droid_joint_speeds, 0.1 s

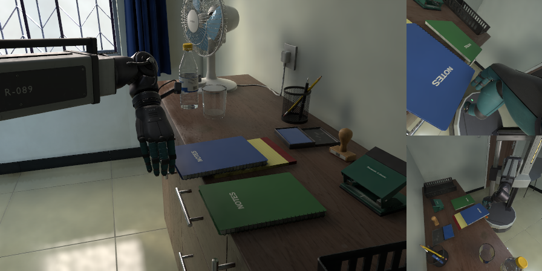R joints 7 84 30 -34 -104 121, 493 -165 18, 0 -6 -100, -64 -77 4, 40, tips 15 20 122, 21 75 123, 4 75 123, -13 75 120, -28 77 107. Torso joints 566. Camera -78 -599 404, 79 46 -41, 50 -87 -1

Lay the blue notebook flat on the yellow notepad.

[0.03, 0.03, 0.016, 0.05, -0.08, 0.02, 0.57, 0.000, 0.000, 0.000, 0.000, 0.000, 0.000, 0.000, 0.000, 0.000, 0.000, 0.000, 0.000, 0.000, 0.000, 0.000, 0.000]
